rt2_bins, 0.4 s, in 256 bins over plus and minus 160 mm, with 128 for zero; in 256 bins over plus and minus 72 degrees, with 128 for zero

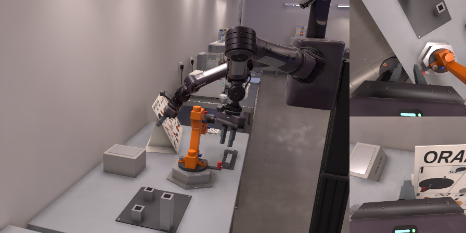R 765 -54 975, 55 20 -81, 35 -94 0, 0. L 338 225 1043, 9 15 -98, 87 -50 0, 32. Base. Camera 98 1473 1525, 34 -90 -29, -93 -36 4

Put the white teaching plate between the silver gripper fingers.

0 128 126 128 128 128 128 255 128 128 128 128 128 128 181 128 128 128
